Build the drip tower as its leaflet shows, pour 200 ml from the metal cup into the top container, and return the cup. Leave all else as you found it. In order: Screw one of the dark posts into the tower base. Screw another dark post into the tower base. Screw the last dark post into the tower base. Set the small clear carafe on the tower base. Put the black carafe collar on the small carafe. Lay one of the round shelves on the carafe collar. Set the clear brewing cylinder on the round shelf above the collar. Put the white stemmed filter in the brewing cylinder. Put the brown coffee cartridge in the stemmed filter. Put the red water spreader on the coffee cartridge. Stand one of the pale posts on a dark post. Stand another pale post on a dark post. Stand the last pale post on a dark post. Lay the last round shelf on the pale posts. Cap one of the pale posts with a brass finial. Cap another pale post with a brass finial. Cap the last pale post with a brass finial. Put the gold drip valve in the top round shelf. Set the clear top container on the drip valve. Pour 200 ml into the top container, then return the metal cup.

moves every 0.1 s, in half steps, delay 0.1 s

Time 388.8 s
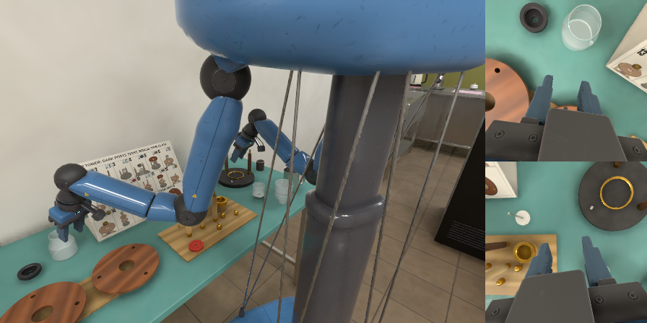C524 R490615506465591524555499583044e566600451 L368632400465593514538500593037e465601393

R427504420487488484500
R429506421486488481500
R430508423488488478500
R432512424488490478500
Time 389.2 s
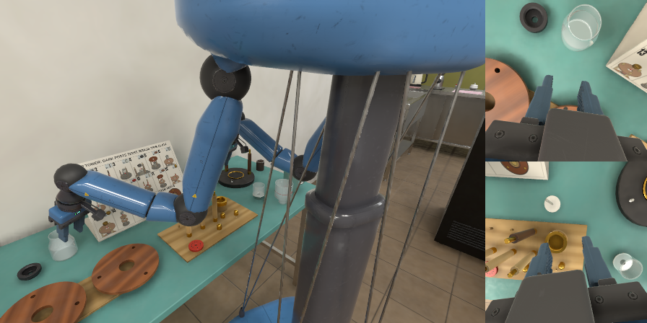C524 R474616488477596513547500588044e551594451 L368632400465593514538500593037e465601393

R440516430486492477500
R454520444488492478500
R469522461491494481500
R484522476493496486500
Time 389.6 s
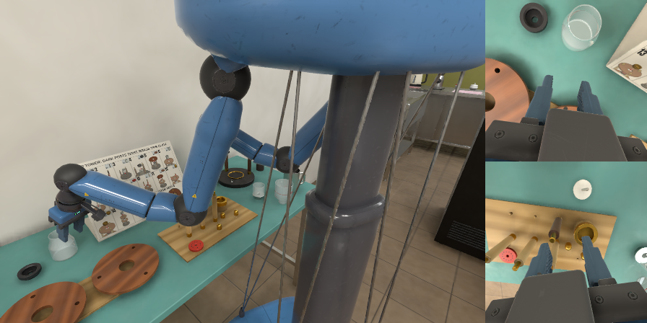C524 R462621474494600503542499591044e537586450 L368632400465593514538500593037e465601393

R494518489495496491500
hold
hold
R502518501
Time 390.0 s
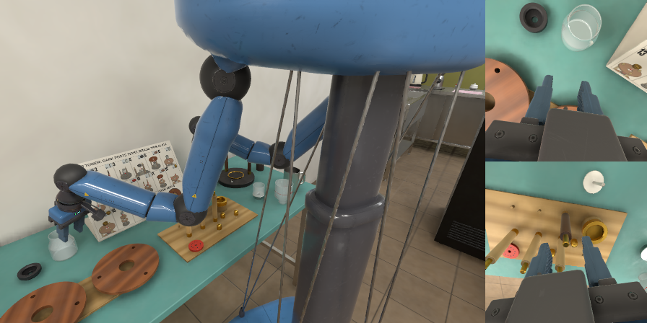C524 R461624472500600500540500592044e535584450 L368632400465593514538500593037e465601393

R500540500
R500554500
R500560500
R500556500
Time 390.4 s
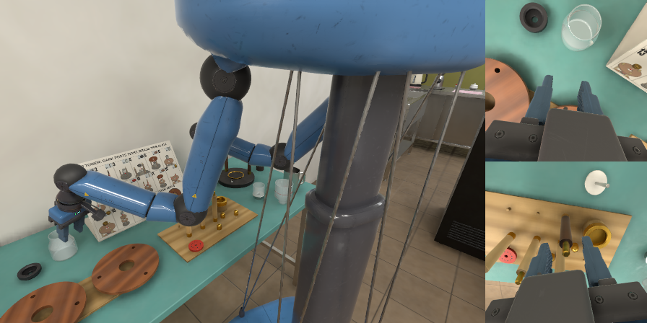C524 R461633472500600500540500592044e537585449 L368632400465593514538500593037e465601393

R500546500
R503534499
R503524499
R500512500
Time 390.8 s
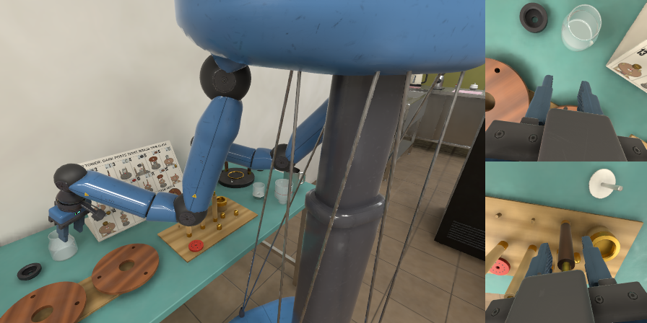C524 R461642472500600500540500592044e538586449 L368632400465593514538500593037e465601393

R500504500
hold
R500500500500500500460
R500498500500500500460
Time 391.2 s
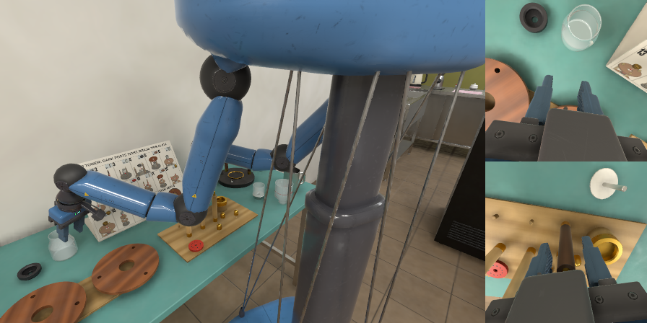C524 R461644472500600500540500592044e538586449 L368632400465593514538500593037e465601393

R500498500500500500460
R500500500500500500460
R500500500500500500473
hold
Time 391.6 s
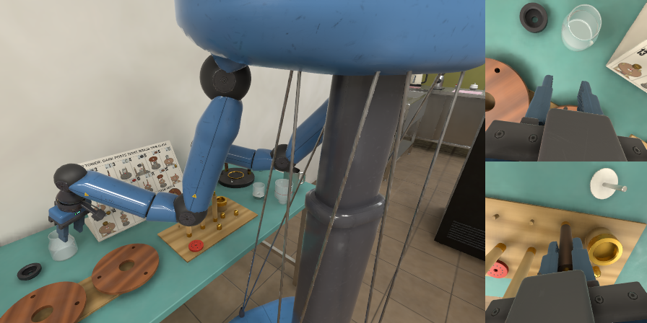C524 R461643472500600500540500592019e537586449 L368632400465593514538500593037e465601393

R500496500 L497500501500500500540
R500476500 L483502510500500500540
R500452500 L467506523500502500540
R499428502501500503500 L449512535499502497540
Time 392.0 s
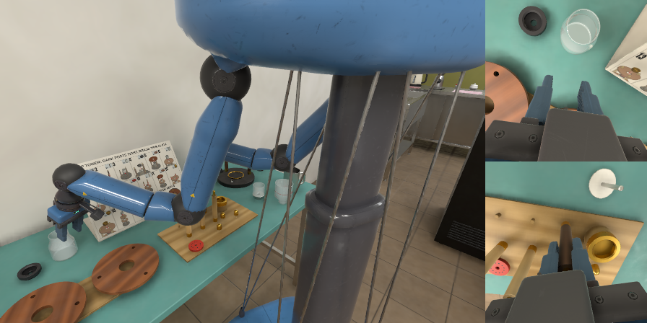C524 R461638472500600500540500592019e537586449 L364633403466593514539500592041e461600393

R500412506502500505500 L437514543499502497540
R506410522505502513500 L437510541499502497527
R515418541509502519500 L447506534499502497500
R528432563509502519500 L461506525
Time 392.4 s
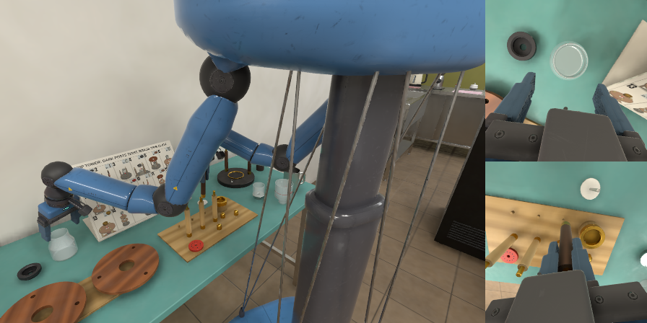C524 R462619477490599505541500591019e540587450 L351636411468594514540500592082e448594396

R538446581508502516500 L478508517
R547468591505502513500 L491506507500500500500
R552490593505500509500 L497502501
R552508593503502503500
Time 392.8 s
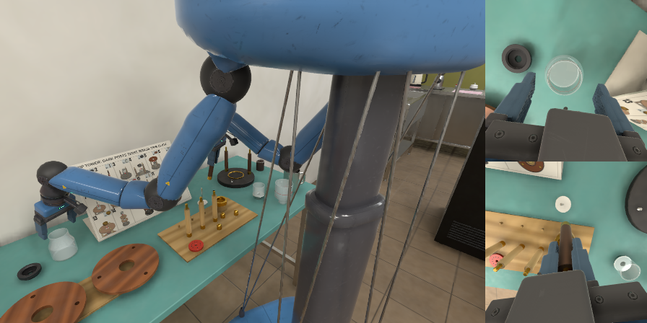C524 R472612496480597509541500591019e547590457 L348637413469594514540500592082e445593397

R552520595
R550528594500502496500
R546532593497502492500
R537530593494502489500
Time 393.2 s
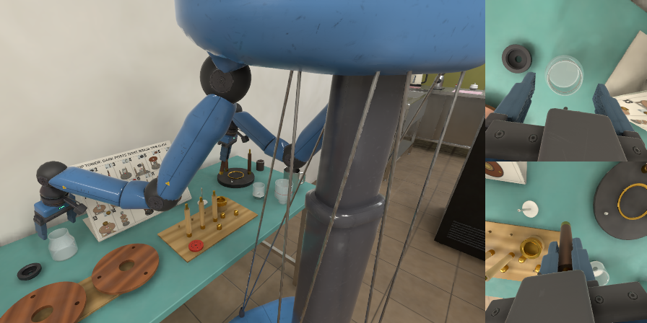C524 R482618517482598508543500590019e551589465 L348637413469594514540500592082e445593397

R532526591493502484500
R521522580494502482500
R514520564494502482500
R508520542493500486500
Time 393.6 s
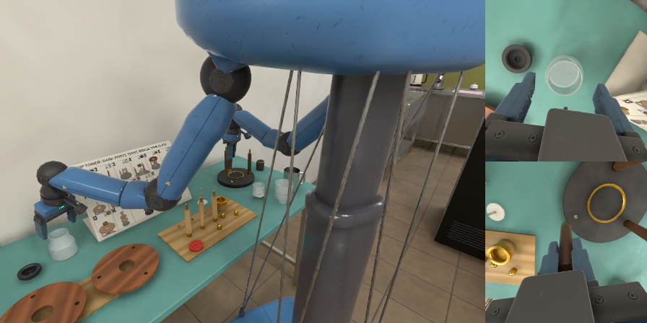C524 R487623534495600502544500590019e546580478 L348637413469594514540500592082e445593397

R503518523496500490500
R501510509
hold
R501498498500500500500
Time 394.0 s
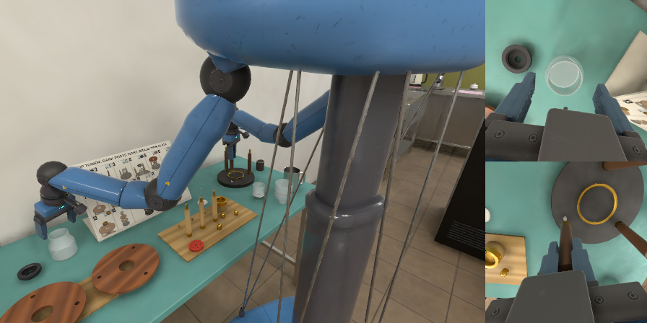C524 R488626538500600501544500590019e544576481 L348637413469594514540500592082e445593397

hold
hold
hold
R500514500
R501528498
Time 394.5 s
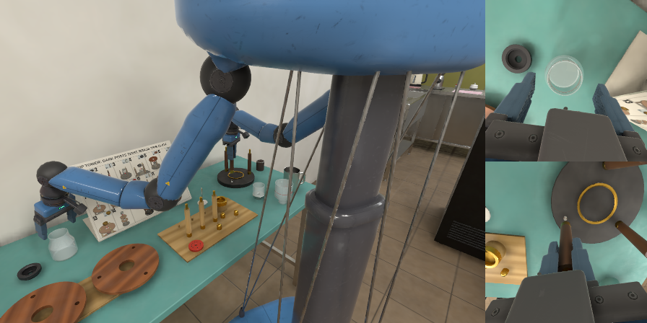C524 R488626538500600500544500590019e544576481 L348637413469594514540500592082e445593397

R503534499
R501534498
R501530498
R500524500
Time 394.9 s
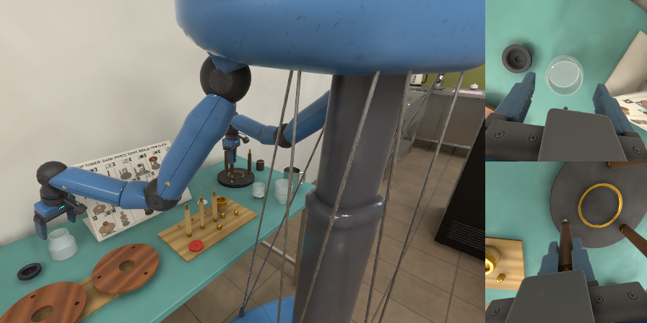C524 R488634537500600500544500590019e544576480 L348637413469594514540500592082e445593397

R500518500
R500512500
R500512500
R500512500
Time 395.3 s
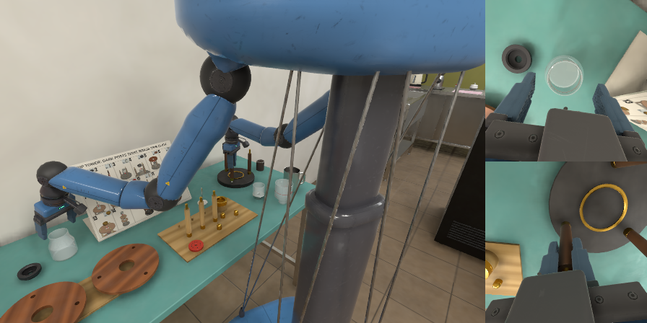C524 R488638538500600500544500590019e544576481 L348637413469594514540500592082e445593397

hold
hold
hold
R500506500500546500500
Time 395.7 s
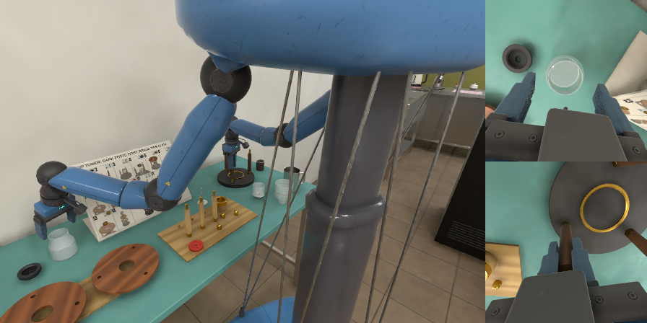C524 R488639537500600500544500590019e544576481 L348637413469594514540500592082e445593397

R500506500500594500500
R499506502500608500500
R499506502500610500500
R499506502500612500500
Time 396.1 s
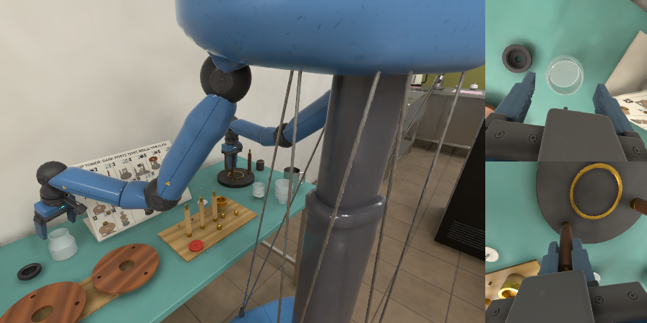C524 R488639537500600500590500544019e544576481 L348637413469594514540500592082e445593397

R501506503500610500500
R501506503500610500500
R501506503500612500500
R501506503500612500500
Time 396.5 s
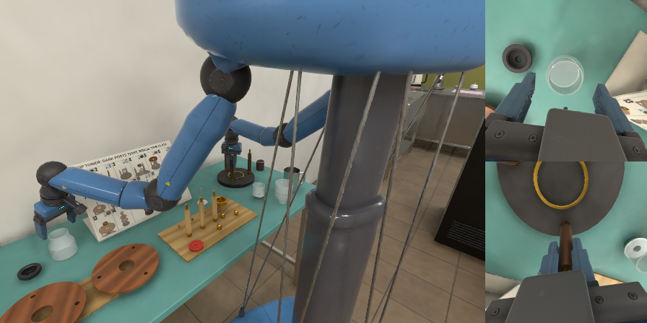C524 R488639537500600500593500463019e544576481 L348637413469594514540500592082e445593397

R501506503500610500500
R501506503500610500500
R501506503500604500515
R501506503500566500510
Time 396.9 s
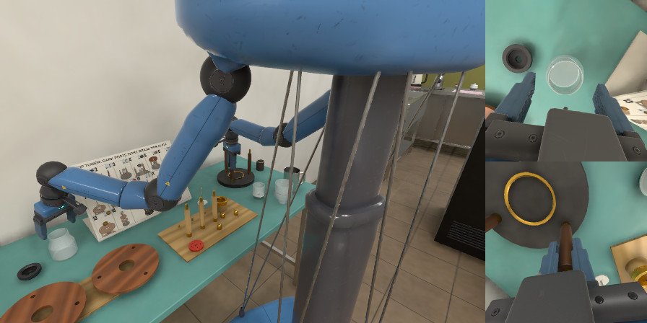C524 R488639537500600500536500407019e544576481 L348637413469594514540500592082e445593397

hold
hold
hold
hold
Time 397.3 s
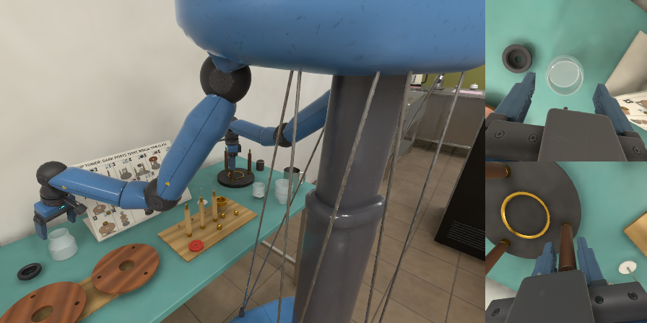C524 R488640538500600500518500402030e544576481 L348637413469594514540500592082e445593397

R501498498500494500500
R501498498500458500500
R500498500500418500500
R500500500500400500500
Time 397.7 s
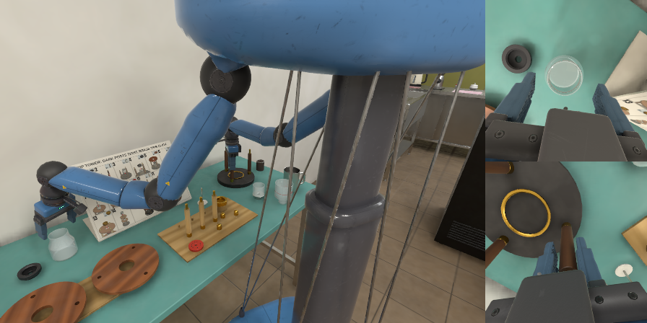C524 R488640538500600500539500408029e544575481 L348637413469594514540500592082e445593397

R500500500500398500500
R500500500500398500500
R500498500500396500500
R501498498500396500500
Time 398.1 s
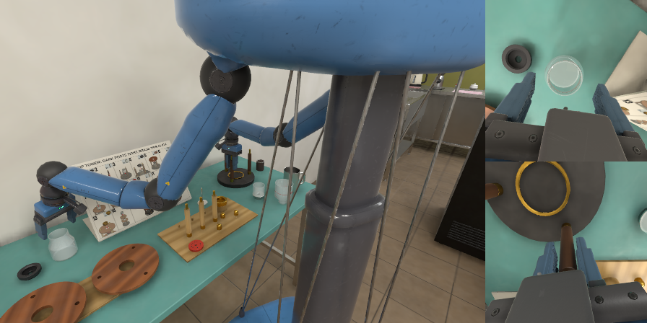C524 R488640538500600500593500462029e544576481 L348637413469594514540500592082e445593397

R500500500500398500500
R500500500500398500500
R502500501500398500500
R503500499500398500500
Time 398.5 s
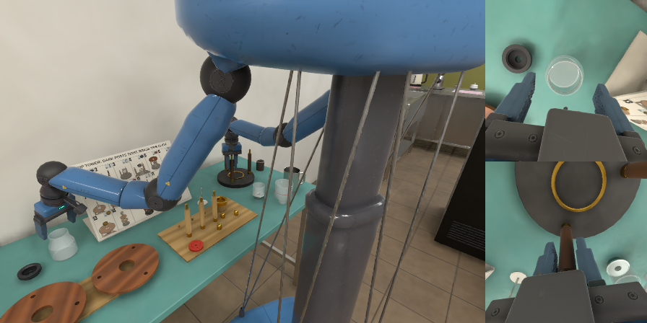C524 R488639538500600500592500539029e544576481 L348637413469594514540500592082e445593397

R501500498500398500500
R500500500500398500500
R500500500500398500500
R500498500500398500500
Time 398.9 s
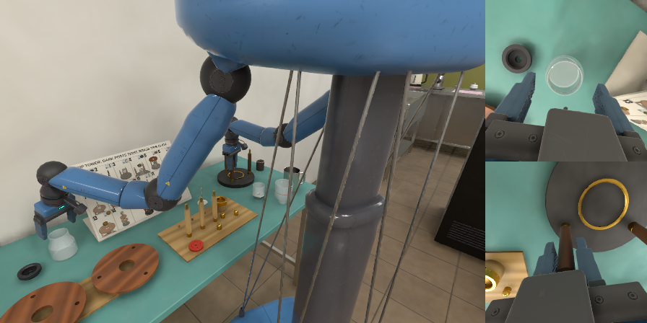C524 R488640538500600500538500593029e544576481 L348637413469594514540500592082e445593397

R500498500500398500500
R500500500500398500500
R500500500500396500500
R500500500500396500500
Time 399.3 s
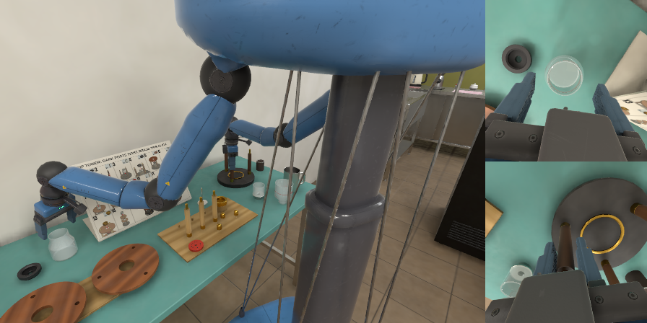C524 R488640538500600500462500592029e544576481 L348637413469594514540500592082e445593397

R500498500500398500500
R500498500500398500500
R500500500502398501500
R501500498502398501500
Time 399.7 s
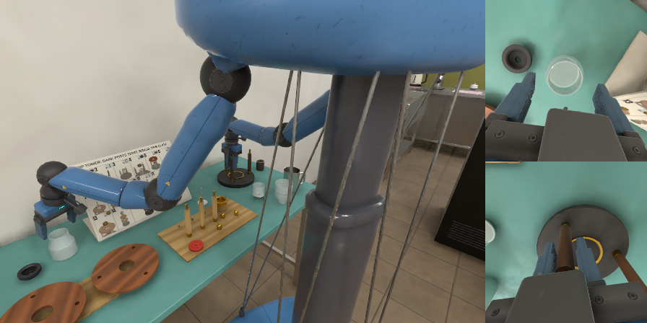C524 R488640538500600500407500538029e544576481 L348637413469594514540500592082e445593397

R501500498500398500500
R502500501500398500500
R502500501500404500500
R500500500500440500500
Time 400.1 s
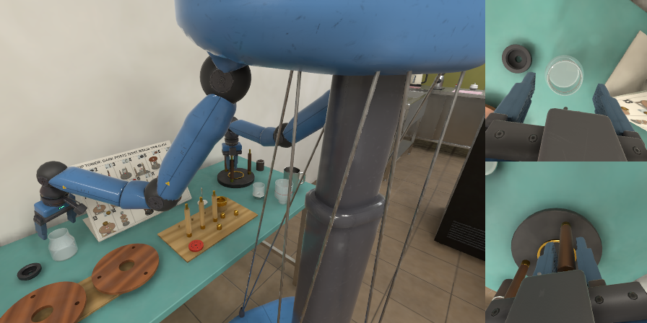C524 R488640538500600500407500462029e544576481 L348637413469594514540500592082e445593397

hold
hold
R501498498500500500471
hold
